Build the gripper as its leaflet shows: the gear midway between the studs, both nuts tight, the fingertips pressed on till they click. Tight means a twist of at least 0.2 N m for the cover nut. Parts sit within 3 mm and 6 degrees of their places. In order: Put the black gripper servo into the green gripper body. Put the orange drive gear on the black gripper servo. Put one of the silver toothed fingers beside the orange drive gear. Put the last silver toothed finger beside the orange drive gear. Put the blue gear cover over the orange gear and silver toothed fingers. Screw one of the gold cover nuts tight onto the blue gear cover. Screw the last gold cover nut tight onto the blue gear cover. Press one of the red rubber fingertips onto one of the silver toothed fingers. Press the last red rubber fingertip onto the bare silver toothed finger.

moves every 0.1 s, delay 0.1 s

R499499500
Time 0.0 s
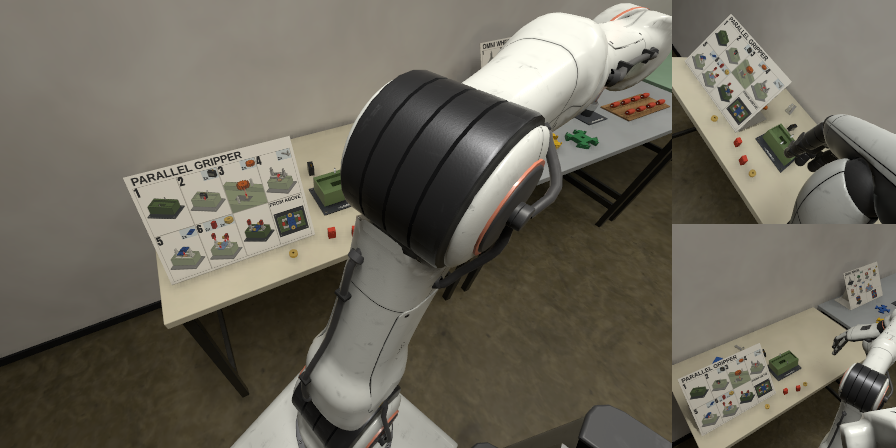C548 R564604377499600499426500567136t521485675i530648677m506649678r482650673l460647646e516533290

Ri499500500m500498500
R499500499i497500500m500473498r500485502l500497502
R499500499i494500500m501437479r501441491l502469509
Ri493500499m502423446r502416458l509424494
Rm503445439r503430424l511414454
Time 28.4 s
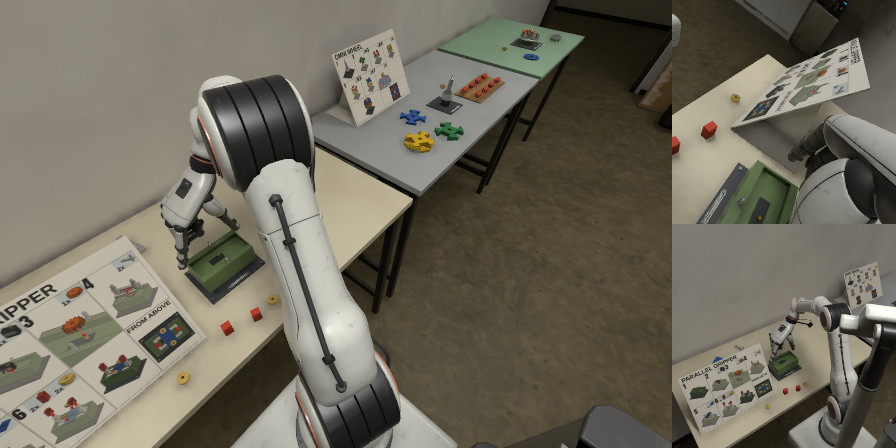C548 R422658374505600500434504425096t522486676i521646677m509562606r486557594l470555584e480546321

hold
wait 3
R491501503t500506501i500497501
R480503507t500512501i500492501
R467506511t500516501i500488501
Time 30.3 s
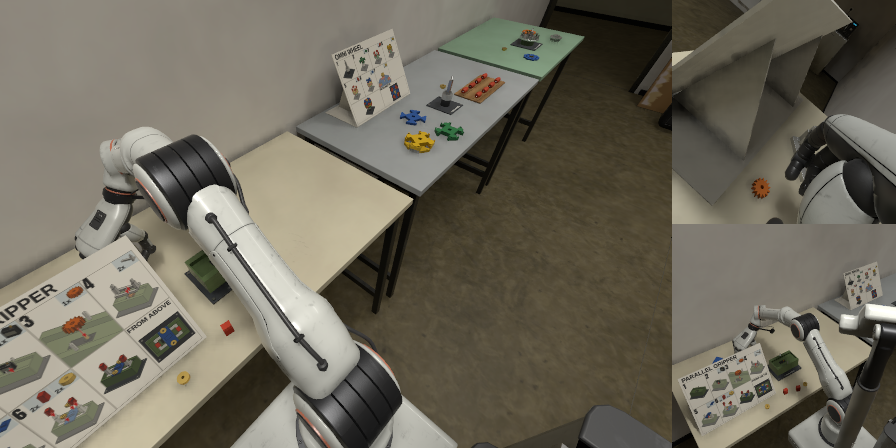C548 R370674360499600497447497415031t523530659i523602659m509562606r486557594l470555584e451569328

R498519493499499501500t501503497
R501510499t502501499
Rt500501500i500499500
R501498500500500501500
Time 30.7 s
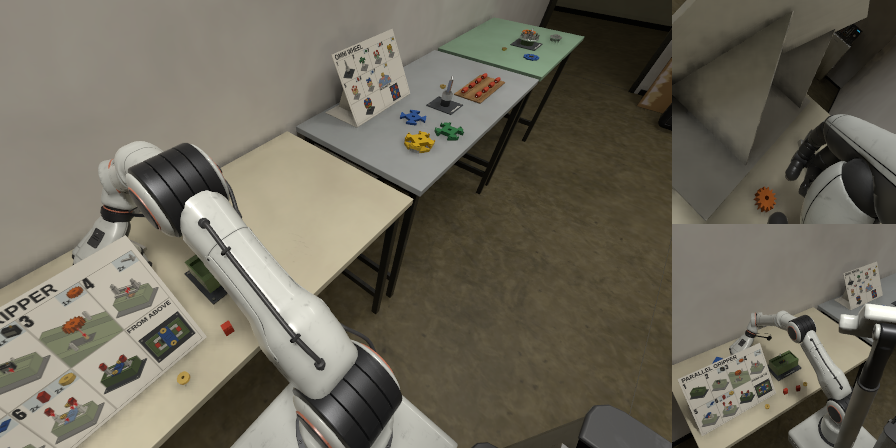C548 R368681357498600496449496414026t524534655i523599656m509562606r486557594l470555584e450571328

hold
R501501499
R501508495
R502516491
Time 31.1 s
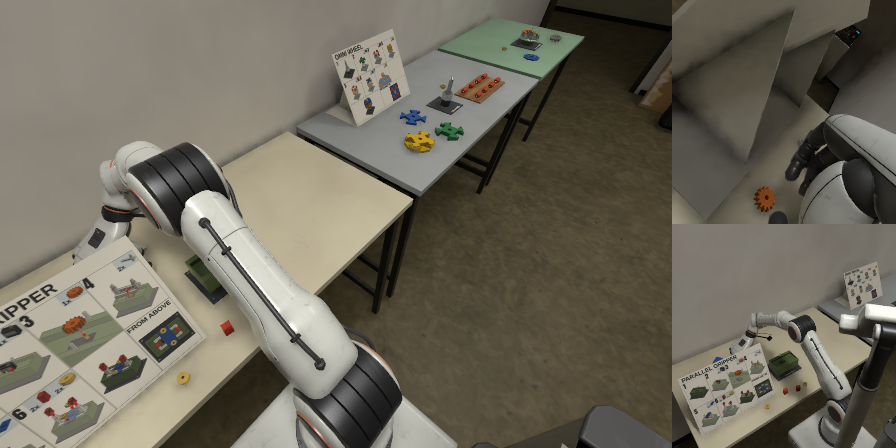C548 R368682357498600496449495414025t523534655i523599657m509562606r486557594l470555584e449571328

R502520493
R501518497
R501511499
hold
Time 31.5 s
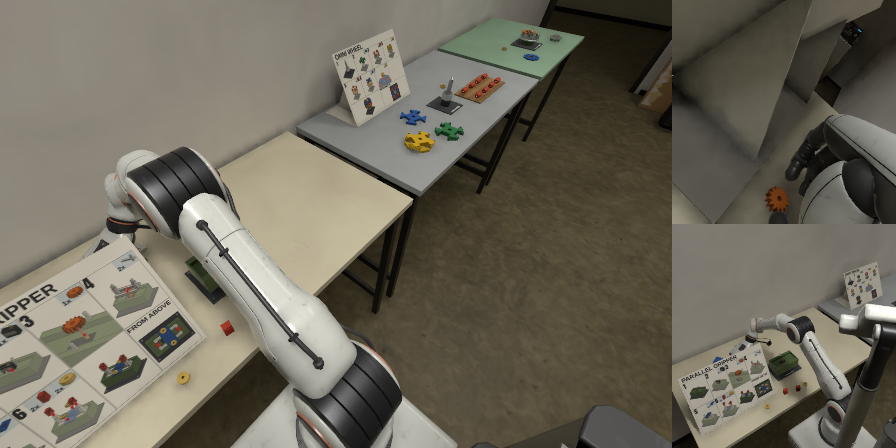C548 R368690354498600496449495414025t523534655i523599657m509562606r486557594l470555584e448574329

hold
hold
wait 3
R501500500
R501501500
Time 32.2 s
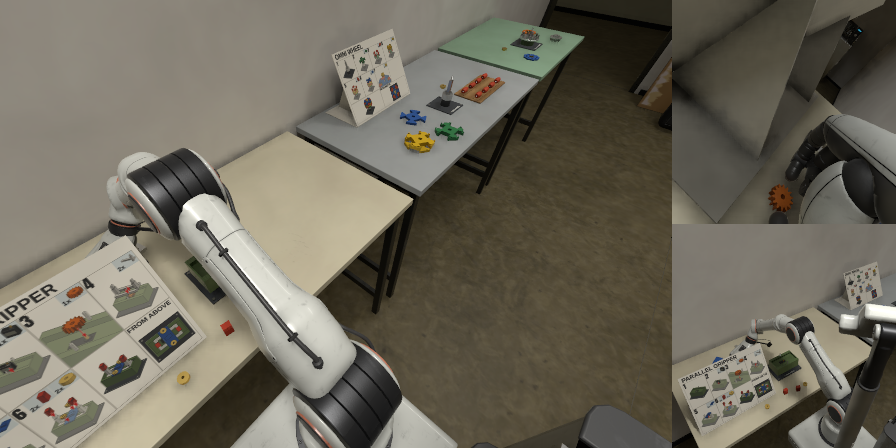C548 R368690354498600496449495414025t523534655i523599657m509562606r486557594l470555584e448574329

R501502500
R500502500
hold
hold
Rt500499500
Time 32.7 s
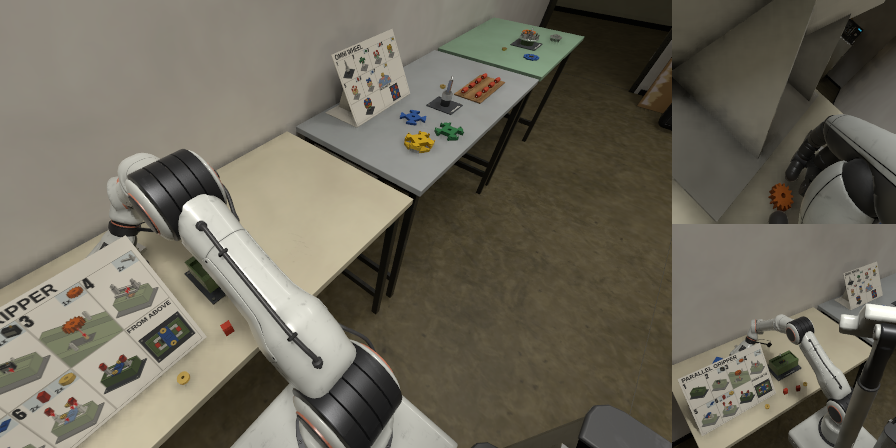C548 R368691354498600496449496414025t524534654i523599657m509562606r486557594l470555584e447574329

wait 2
Rt500505501i501495500
hold
Ri500495500
R501502499t500503500i500495500
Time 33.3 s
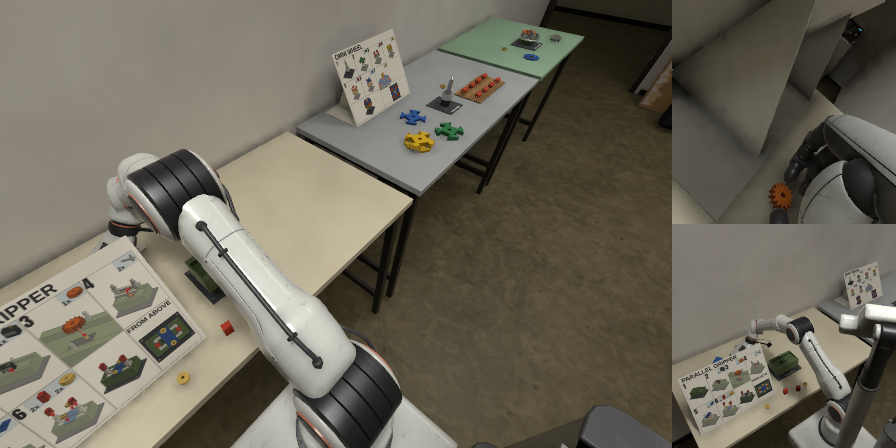C548 R368691355498600496449496414018t524538655i524594657m509562606r486557594l470555584e447574329

Ri500495500
Rt500502500i500495500
Rt500503500i500495500
Rt500499500i500499499
Rt500501500i500498499m500500498r500500498l500500499
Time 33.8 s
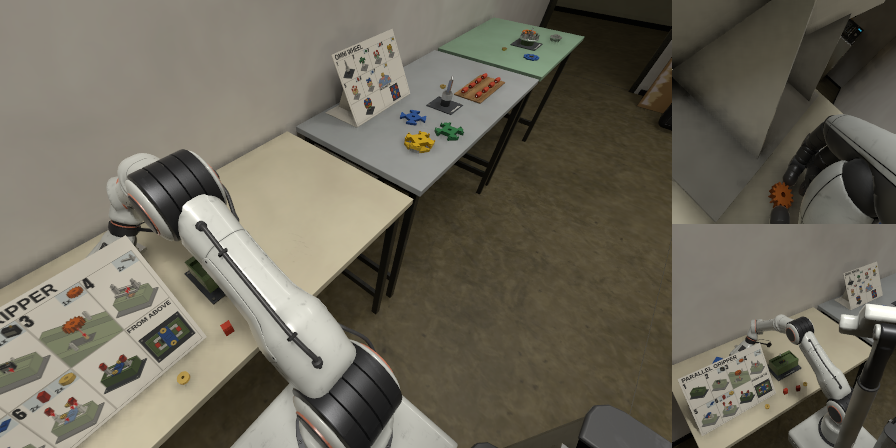C548 R368691354498600496449495414014t524540654i525590657m509562606r486557594l470555584e447574329

R501498500t501503499i501496498m500499495r500500496l501500496
R502497500r500500496
R502495499t501505499i501495499m500500495r500500496l501501496
R502494499t500505499m500500495r500500496l501501496
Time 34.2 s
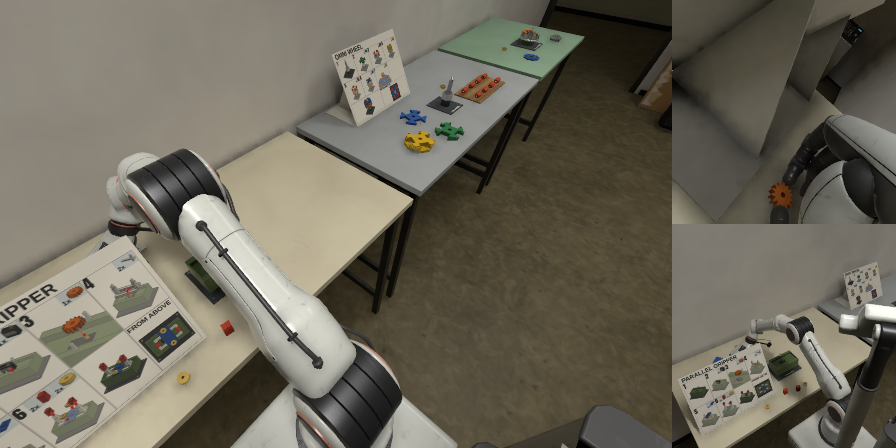C548 R368690354498600496449495414013t524540654i525589656m509561600r486557590l470556580e448573328

R501491500r500501496
R501488500m500500496r500501496l500501497
R501481500m500500496r500501496l500501497
R501473500
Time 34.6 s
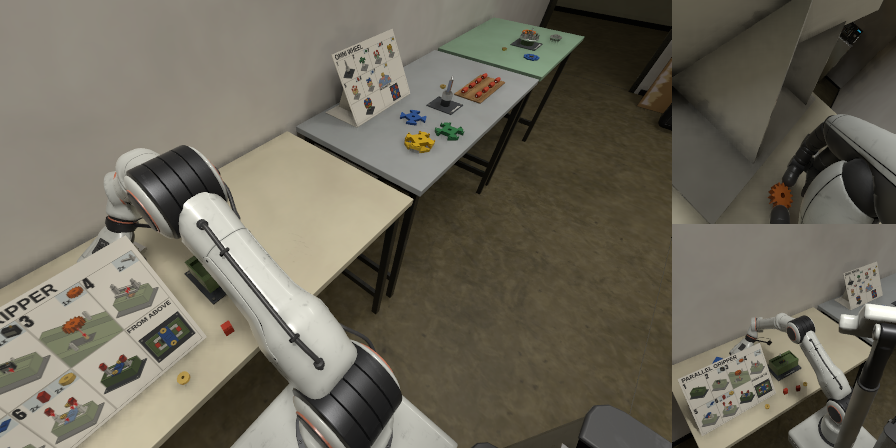C548 R368686354498600496449495414013t524541655i525588657m509561595r486557585l470557576e449572328

R505467510m500500496r500501496l500501497
R512466527500501500500
R525471537499503500500m500501497r499502498l500501498
R539479537499504500500
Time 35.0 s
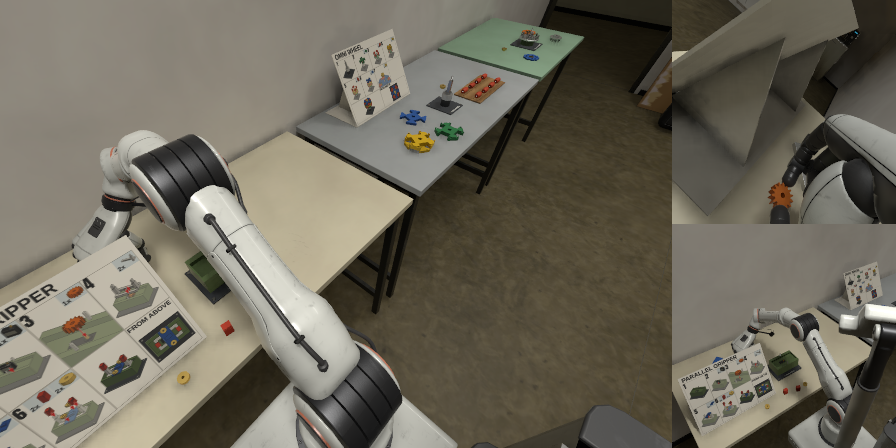C548 R374671364497600496447495415013t524541655i525588657m509562590r486559581l469559573e455567329

R551488528500505500500m500502499r499502499l500501499
R559493519500506499500
R561497512500506499500
R561499510500506499500
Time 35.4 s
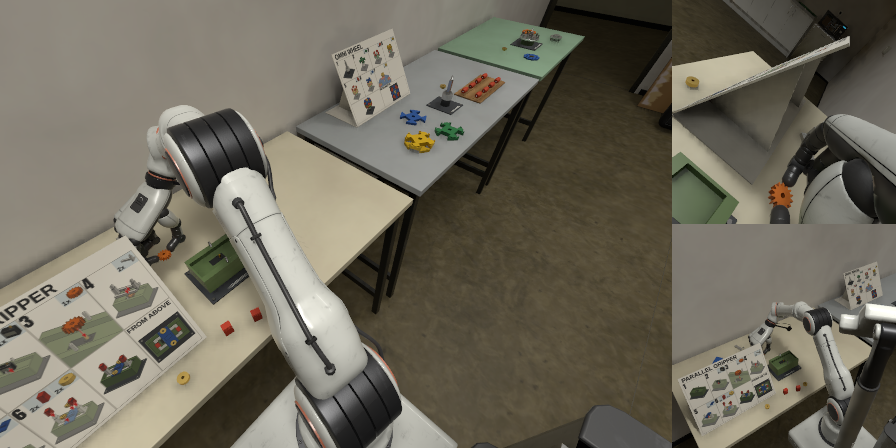C548 R397668373496600496440494420014t524541655i525588657m509564589r485560580l469560572e468557329

R560500509499506498500
R555502508499506498500
R543506506500504498500
R527511504500502498500
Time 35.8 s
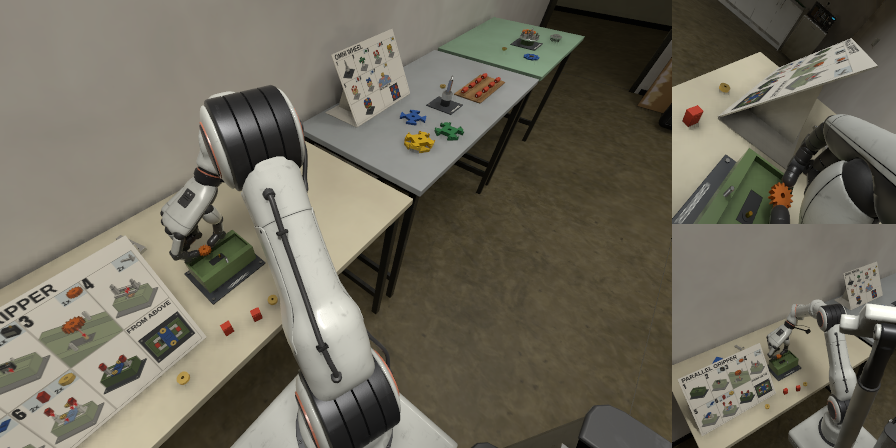C548 R419669376495600496434494425014t524541655i525588657m509564589r485560580l469560572e479551328

R514511502
R505506500500500499500
hold
hold
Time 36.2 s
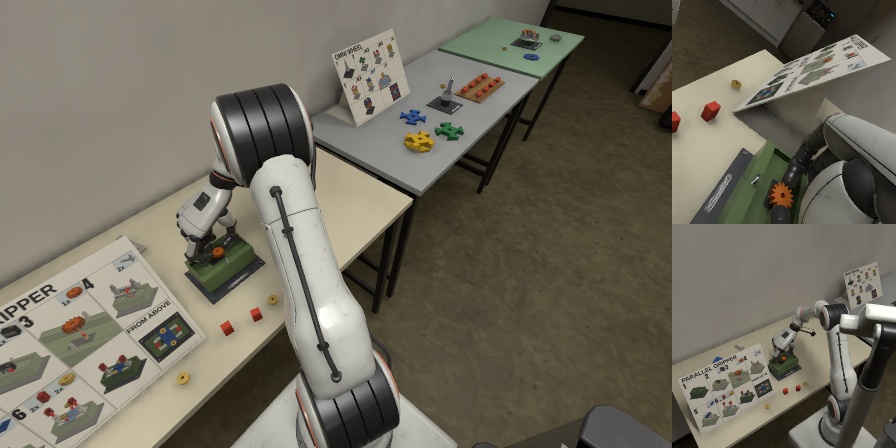C548 R422672377496600496433495426014t524541655i525588657m509564589r485560580l469560572e480552329

R501499499500501499500
R501500499500503499500
R501501499500504498500
R502502499
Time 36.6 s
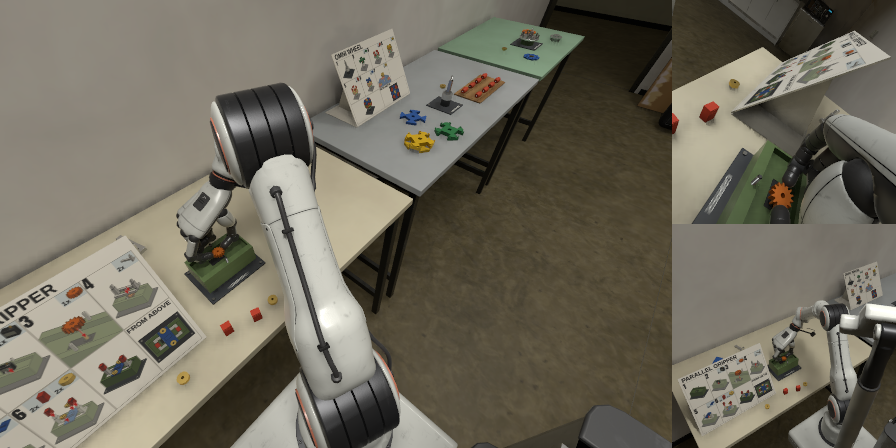C548 R423672377498600496430496428014t524541655i525588657m509564589r485560580l469560572e480551329

R501502499
R500502499
R500501499
R500501499
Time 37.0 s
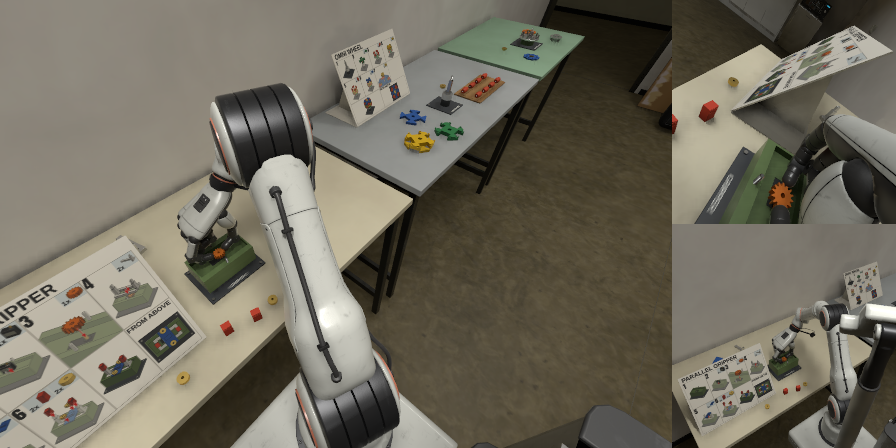C548 R423673377499600496430496429014t524541655i525588657m509564589r485560580l469560572e479552329

hold
R500501499
R501501500t501504498i500497499r500501499
R501502500t501503499i500498500m500500502r500500501l501499502
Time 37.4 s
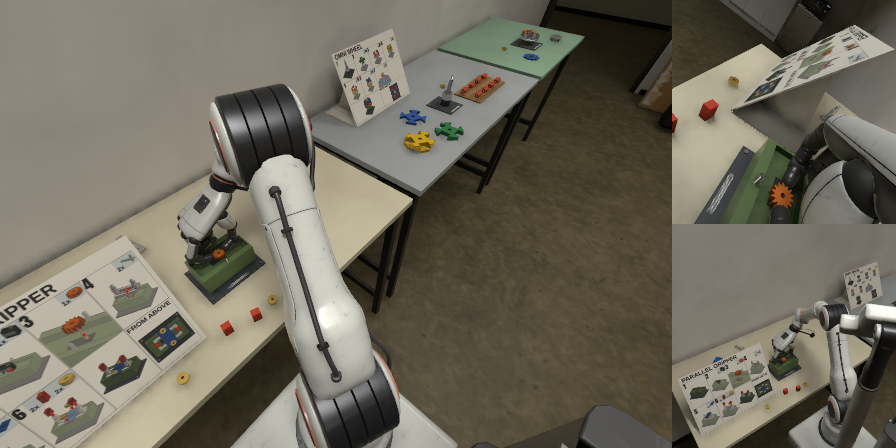C548 R423674377499600496430496429014t524541654i525588657m509564589r485560580l469560572e479552330

R501503499m500499504r500499503l501498503
R500503499t501502499i500498499m500499505r500499504l501498504
R500502499m500499504r500499503l501499503
hold
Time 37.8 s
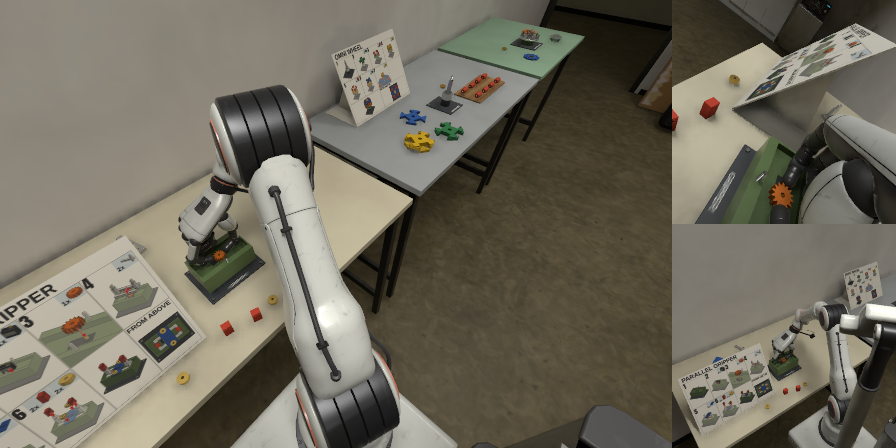C548 R422676377498600496430496429014t525541654i525589657m509563594r486559583l469558575e479552330

R501500499
Rm500500501r500500501l501500501
hold
Rl500500501
Rt500501500i500499500l500500499
Rt500499500i500501500m500500499r500500499l500500499
Rt500498500
Rt500498500i500502500
Rt500497500i500503500
Rt499495500i499507500m500500502r500500501l500500501
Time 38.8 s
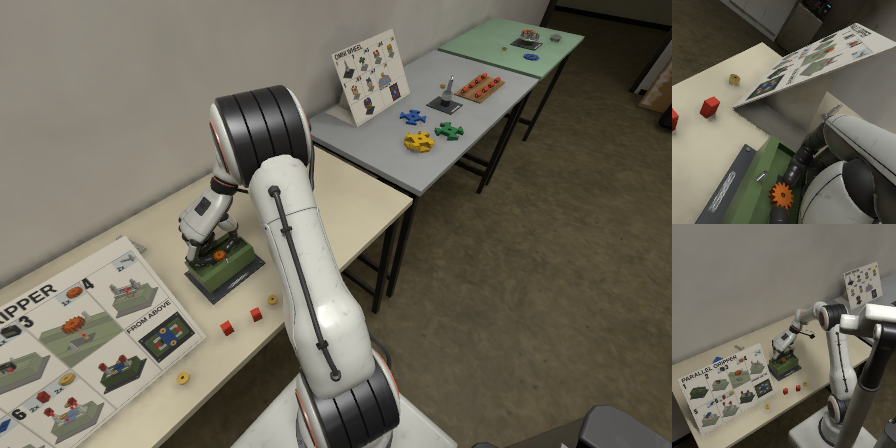C548 R423676376498600496430496429017t525538654i525592657m509562595r486559585l469557576e479553330

Rt499497500m500500506r500500503l501498503
Rt499499500m500500508r500501505l501497504
Ri500501499m500500507l501498504
R501497500r500500503
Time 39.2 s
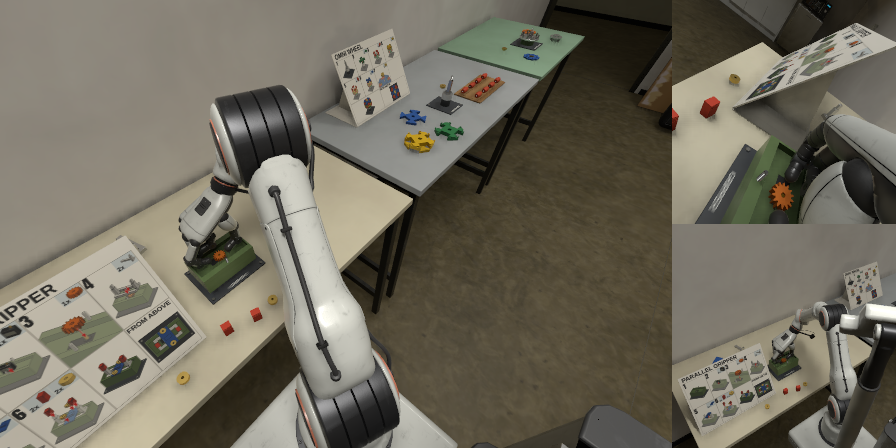C548 R423676376498600496430496429023t524535654i524597657m509562603r486560589l470555580e479553330

R501488500m500500502r500499502l501500502
R501478499r500499502l501500502
R500474499m500500501r500499502
R500476499499500500500r500499502l500501502
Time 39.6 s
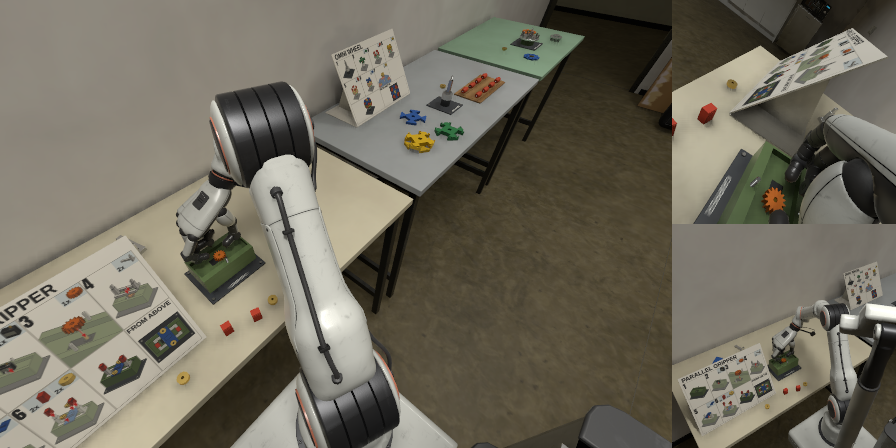C548 R423668377498600497430496429023t524536654i524597656m509562605r486559592l470554583e480550327

R500486499
R501495499r500499502
hold
hold
Rt500500502i499501503
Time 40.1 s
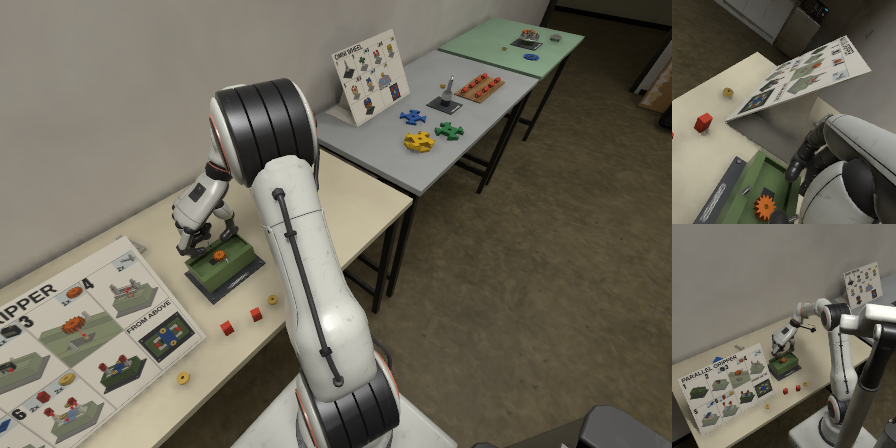C548 R423665376498600495430496429023t524536654i524597656m509562605r486557594l470555584e481549326

Rt501492512i498512514
Rt500476521i497531521
Rt502457519i499542516
Rt498459508i500534505
Rt497474500i501515499
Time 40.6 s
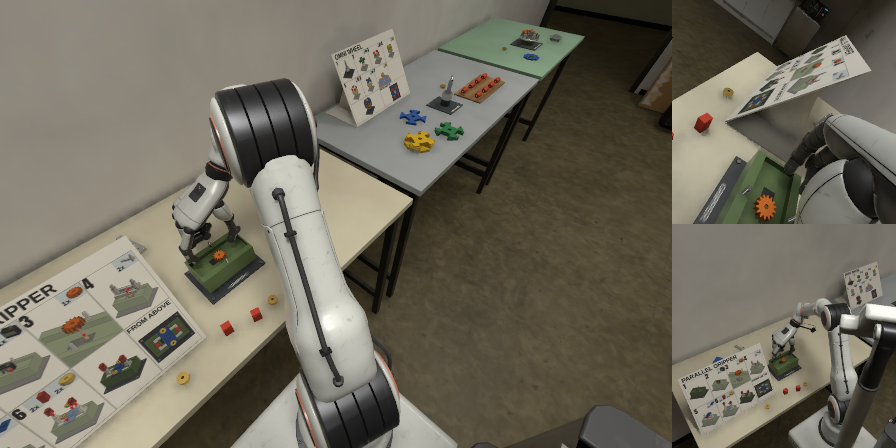C548 R423665376498600495430496429077t525502678i521638679m509562605r486557594l470555584e481549326

Ri501506498
Rt498497499
Rt500499500i500503499
hold
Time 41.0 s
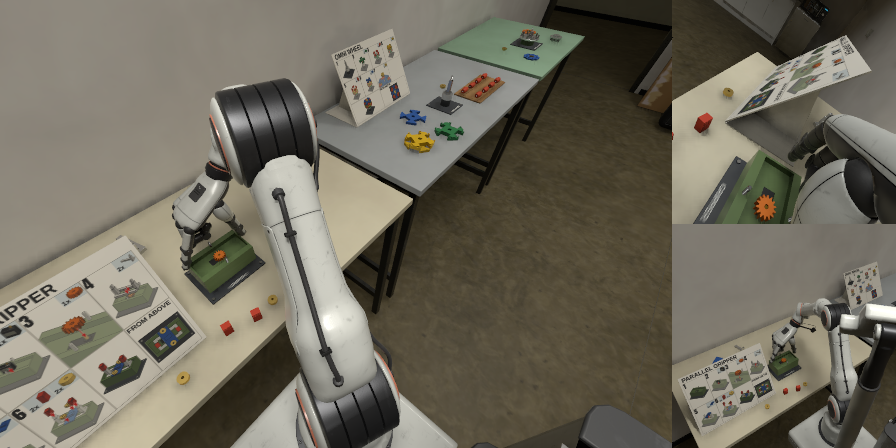C548 R423665376498600495430496429099t521485675i522648676m509562605r486557594l470555584e481549326

hold
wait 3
R497488500t500507501i500491502
R490479501t500512501i500485502
R472480502t500516501i500483501
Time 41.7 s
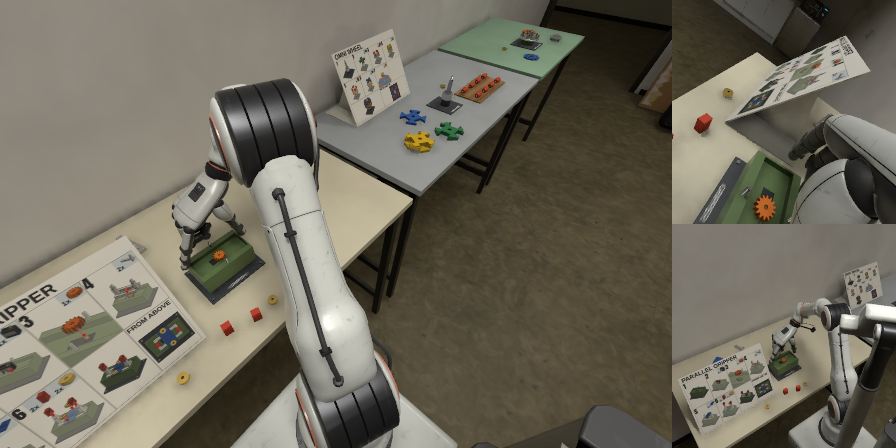C548 R422663376498600495430495429097t522486676i522646677m509562605r486557594l470555584e481549326

R453488504t500513500i500488500
R442495506500500500500t500513500i500488500
R439498506t500513500i500487500
R438499506t500514500i500488500
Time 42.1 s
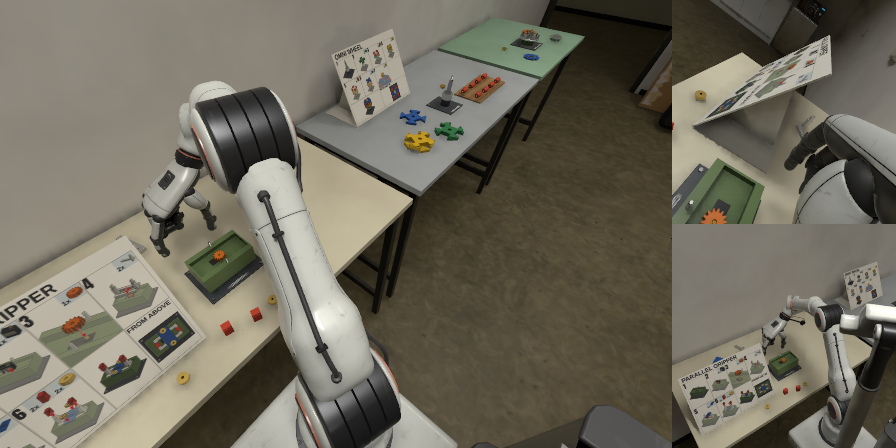C548 R401657379499600495430496429065t522506676i522624678m509562605r486557594l470555584e470556330

R438499506t500512500i500488500
R439500504t500510500i500488500
R441500501501499502500t500510500i500488500
R446499487502495502500t500509500i500488500
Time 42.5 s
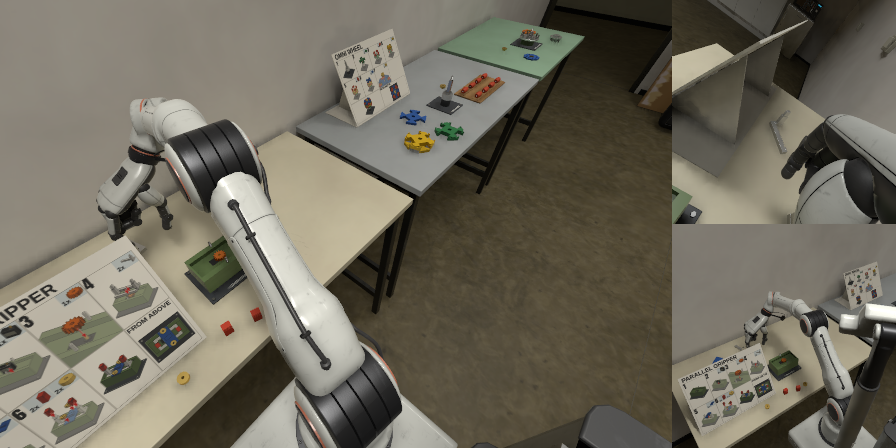C548 R374658382500600495430496428042t522521677i522608678m509562605r486557594l470555584e456573335

R452500469502490502500t500509500i500488500
R461499454502486502500t500510500i500488500
R468500446502484501500t500510500i500495500
R473499443502484501500t500510500i500496500
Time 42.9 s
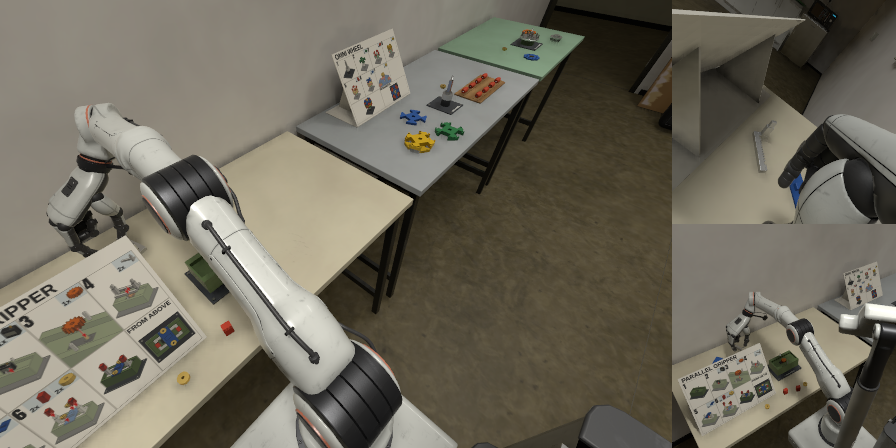C548 R355658368500600497443497418023t522533677i522594678m509562605r486557594l470555584e444580330

R474499442501484501500t500501499i500496499m500500499r500500499
R474498442501483501500t499500500i499498500m500500501r499500500
R474500444501483500500i499500500
R477505449500485500500t500504500i500497500m500500499r500500499l500500499
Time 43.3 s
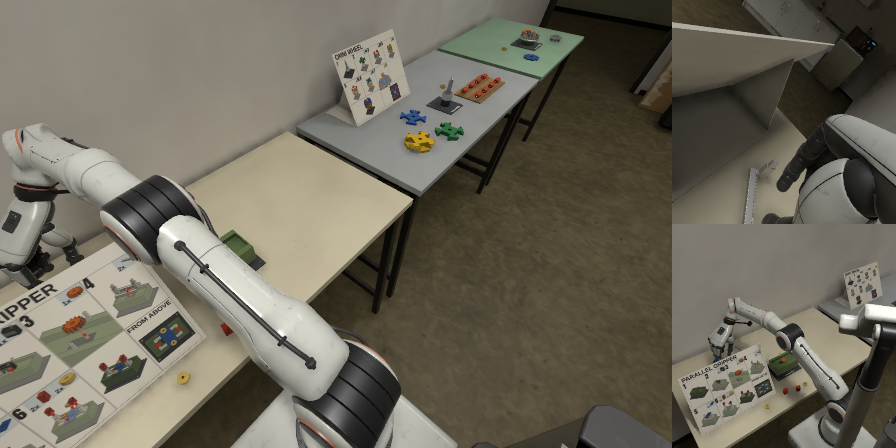C548 R343657344500600500466500406018t521537676i522591678m509562605r486557594l470555584e435584320

R481511458500488500500t500501500i500499500m499500500r501500500l500500501
R489516474500493500500t500501500i500499500
R496519490t500502500i500502500m500500501r500500501l501500501
R500513498499499501500
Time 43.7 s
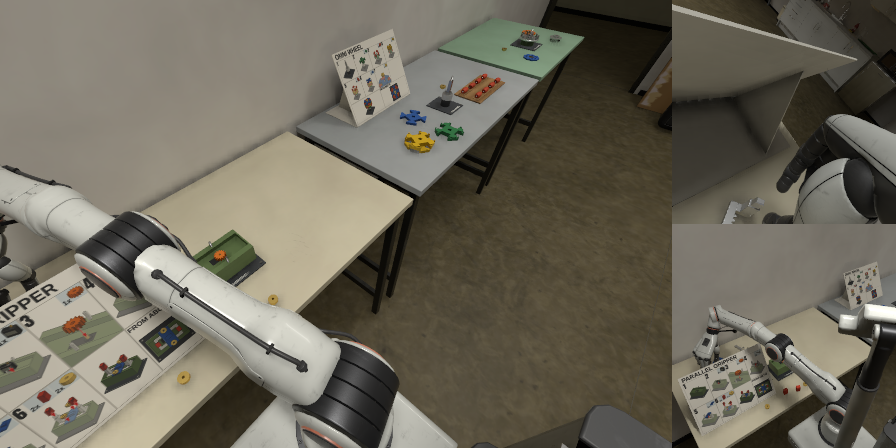C548 R336663329501600501480501402015t521539676i522590678m508562605r487557594l470555585e429592315

hold
R502499500
hold
hold
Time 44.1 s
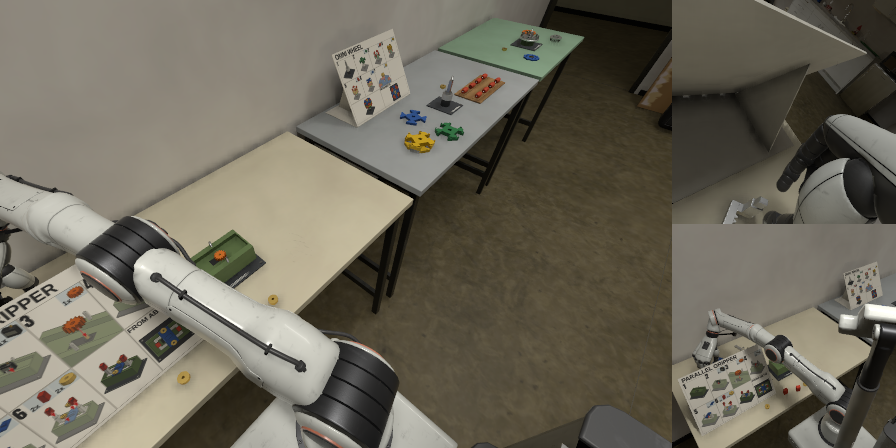C548 R335666328500600500481500402014t522541676i522591678m509562606r486557594l470555585e429592315

R503499500500497500500
R506501499500493500500
R507505498500490500500
R507508497500490500500
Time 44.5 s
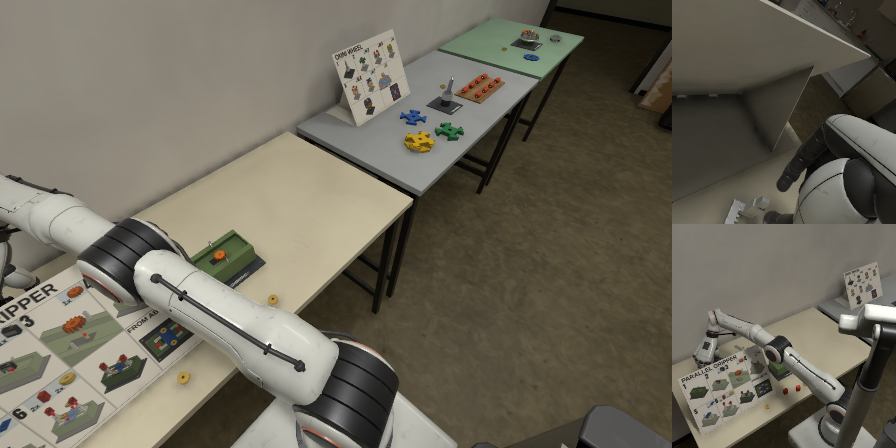C548 R336666328500600500488500401014t522541676i522591678m509562606r486557594l470555585e428596316

R506516498500493500500
R504521499
R502522500
R501517500
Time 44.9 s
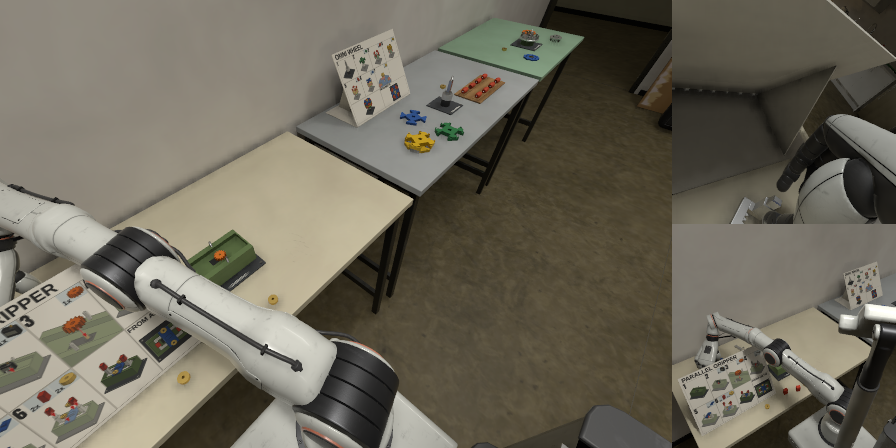C548 R338674328500600500496500400014t522541676i522591678m509562606r486557594l470555585e426600316

R501509500
hold
hold
hold
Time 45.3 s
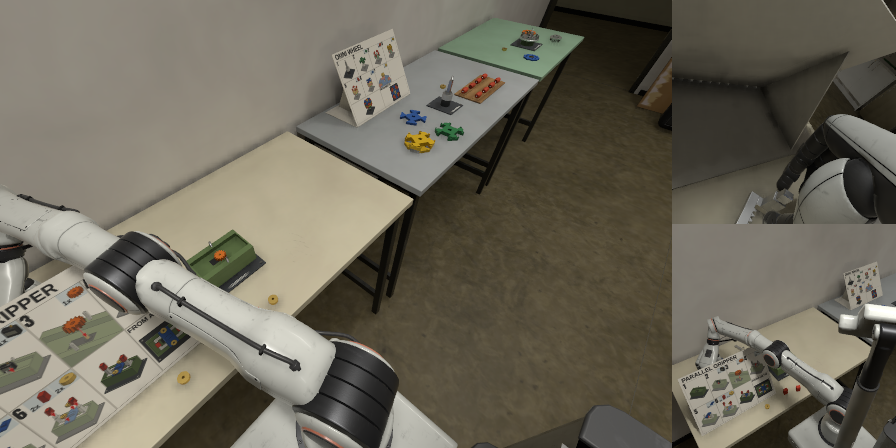C548 R338678328500600500496500400014t522541676i522591678m509562606r486557594l470555585e426601316

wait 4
R502499500t500504500i500496500
hold
Rt500504500i500495500
R502498500t499504500i500495500
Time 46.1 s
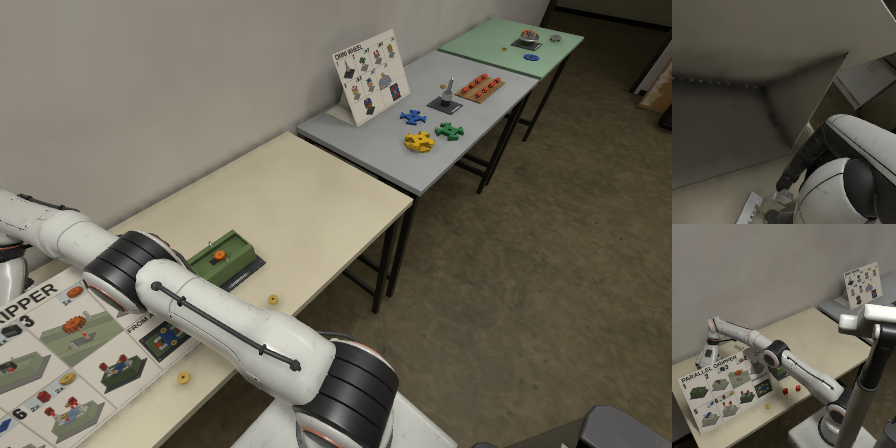C548 R338678328500600500496500400009t522545676i522588678m509562606r486557594l470555585e426601316

Ri500495500
R502499500t500504500i501495500
Rt500504500i500495500
Rt500504500i500495500
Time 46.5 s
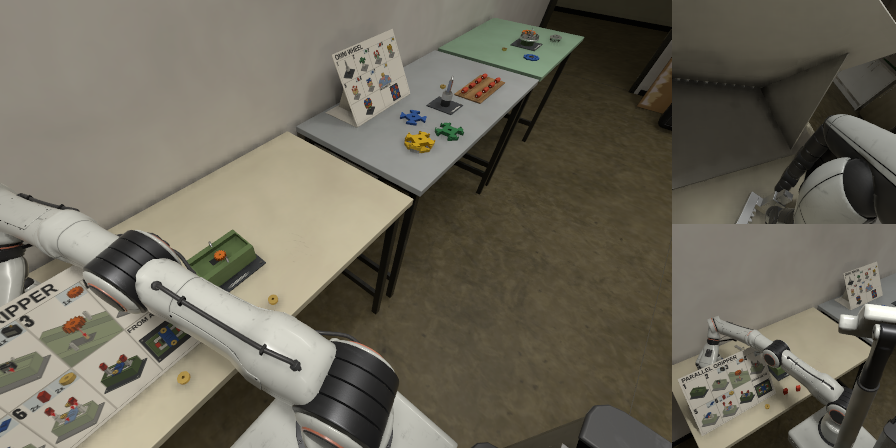C548 R338678328500600500496500400002t521549676i523582678m509562606r486557594l470555585e426600316

Rt500504500i500499500
Rt501509497i502489496m500500498r500500498l500500498
Rt502522492i504477490m500499495r500500496l500500496
Rt504533486i507466484r500500496l501500496
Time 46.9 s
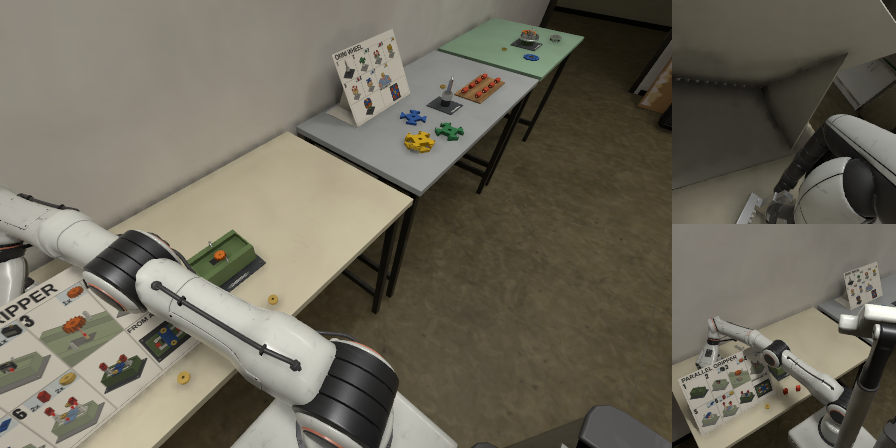C548 R338678328500600500496500400000t521551676i523580678m509562605r486557593l470555584e426600316

R502494500i506468485m500500495r500500496l501501496
R502486500i506468485m500500495r500500496l501501496
R502478500r500500496
R502474500m500500496r500501496l500501497
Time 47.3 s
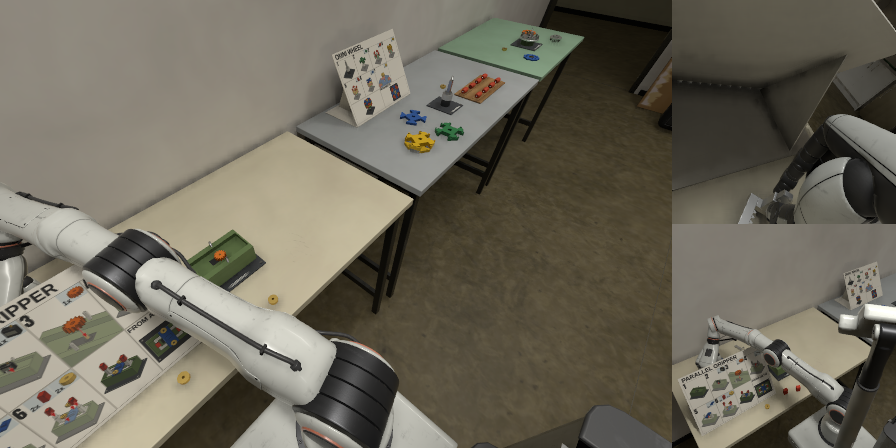C548 R338674328500600500496500400000t521552676i524579678m509562598r486557587l470556579e427598316

R502469500m500500496r499501496l500501497
R502463500
R507457503499501499500m500500496r499501496l500501497
R516451512498504499500
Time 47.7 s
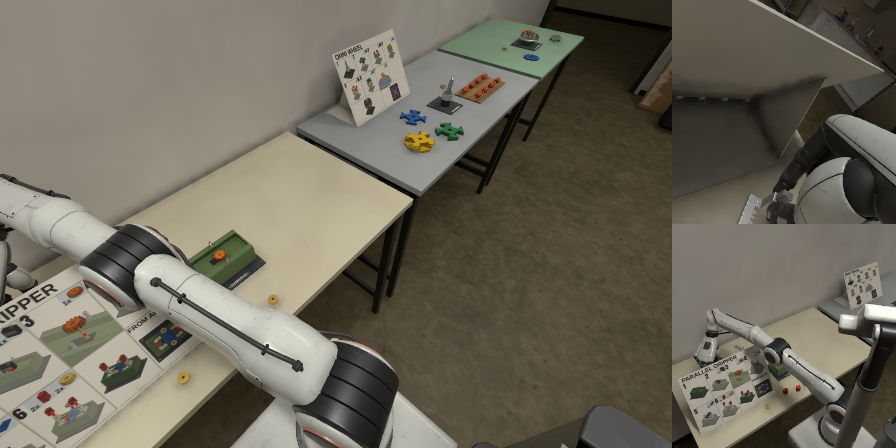C548 R338660328499600500496500400000t521553676i524579678m509562594r486558583l470558575e428596316

R526454521498507500500m500501497r500502497l500501498
R534469527497509500500
R537481530496510500500m500502498r500502499l500501499
R540485534496511500500
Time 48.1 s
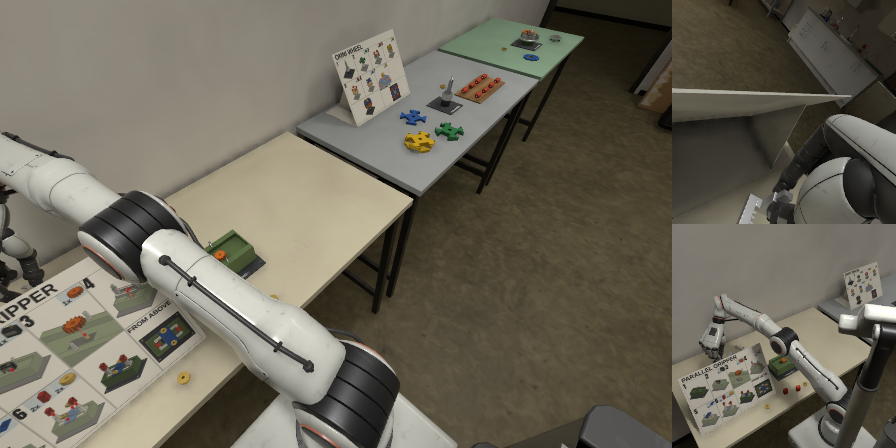C548 R349644337499600496485496401000t521553676i524579678m509563590r486559580l469559573e439576319

R545482538496512500500
R549481541496513500500
R549481542496513501500
R549482542496513501500
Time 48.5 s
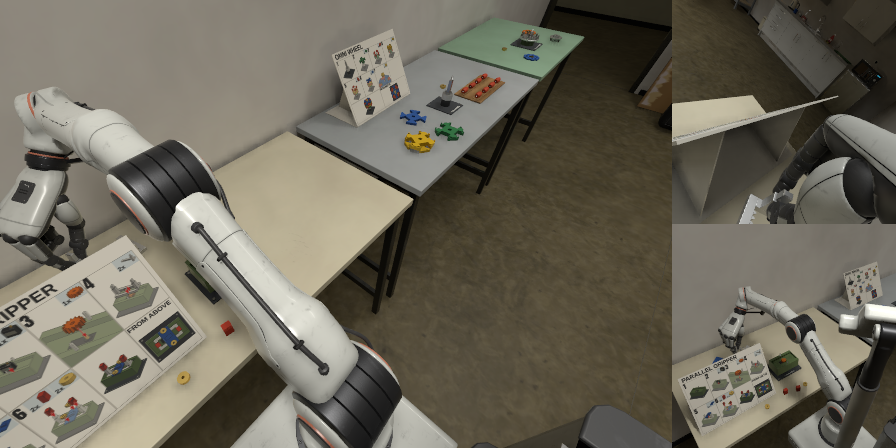C548 R368637354496599491467490406000t521553676i524579678m509564589r486560580l469559573e455562324

R549482542496513500500
R549482542496513500500
R550482541496513501500
R552490530497511501500
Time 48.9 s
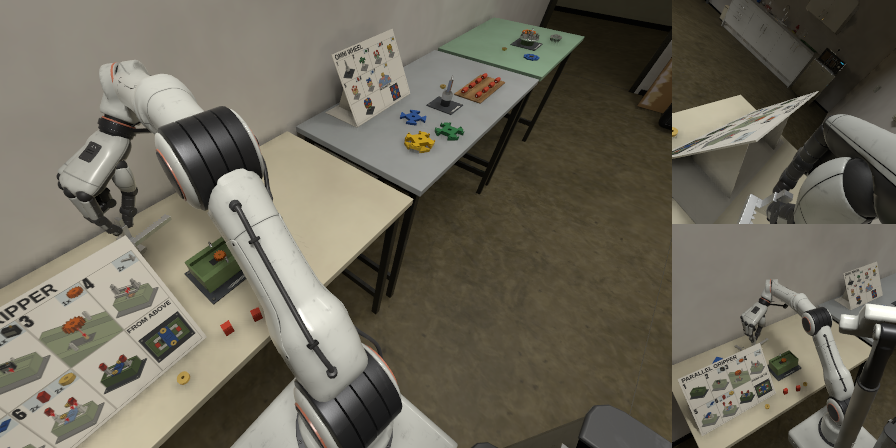C548 R388630371491599486449483416000t521553676i524579678m509564589r486560580l469559573e469556328

R555501515497510501500
R549515495498507500500
R539527478t505532487r499501499
R524533475
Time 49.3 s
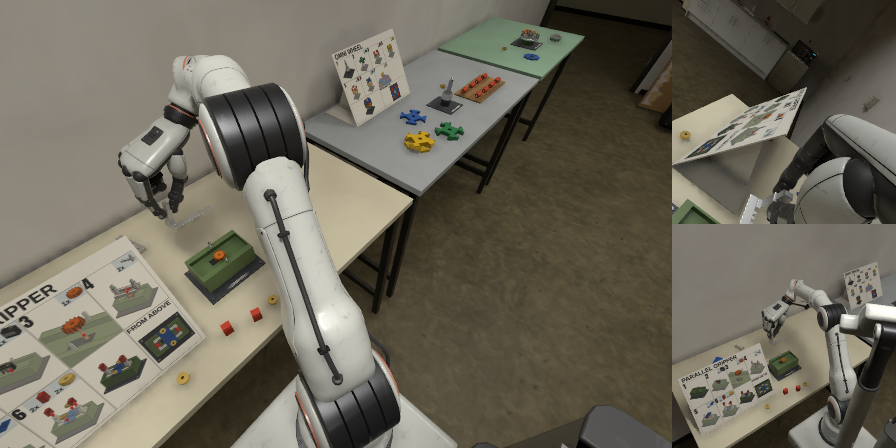C548 R409633374486598484439478424000t521553676i524579678m509564589r486560580l469559573e481547323

R514532483
R507529492
R503525497
R501516499
